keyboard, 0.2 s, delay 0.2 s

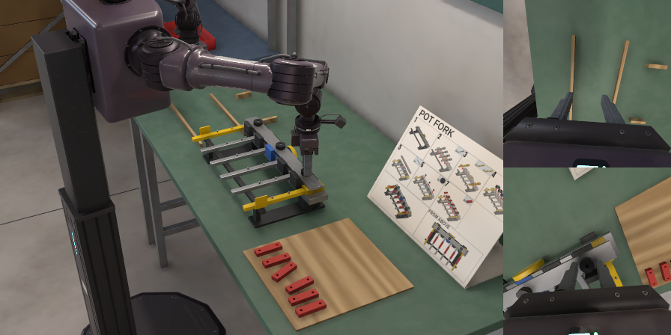R 128 967 1469, 0 100 0, 3 0 -100, 36. L -229 935 1994, 0 100 0, 91 0 42, 54. Base. Camera 1084, -1 55 84, 100 3 0

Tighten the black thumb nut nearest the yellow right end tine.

R> r1 q24
